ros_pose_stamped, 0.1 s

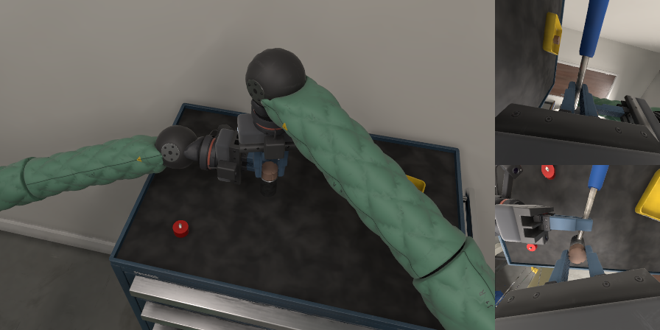R 683 -231 166, -1 0 -100, 43 -90 -1, 30. L 731 -235 124, 14 -99 0, 0 0 100, 10. Camera 177 -386 817, 59 23 -77, 36 -93 0
right_pose: {position: {x: 0.6833, y: -0.2308, z: 0.1664}, orientation: {x: -0.975, y: -0.223, z: 0.006, w: 0.002}}
right_gripper: {position: 0.0299}
left_pose: {position: {x: 0.7306, y: -0.2352, z: 0.1239}, orientation: {x: 0.707, y: 0.049, z: 0.051, w: 0.704}}
left_gripper: {position: 0.0102}

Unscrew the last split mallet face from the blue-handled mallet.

right_pose: {position: {x: 0.6840, y: -0.2305, z: 0.1664}, orientation: {x: -0.970, y: -0.241, z: 0.006, w: 0.003}}
right_gripper: {position: 0.0267}
left_pose: {position: {x: 0.7304, y: -0.2353, z: 0.1248}, orientation: {x: 0.705, y: 0.046, z: 0.054, w: 0.706}}
left_gripper: {position: 0.0000}
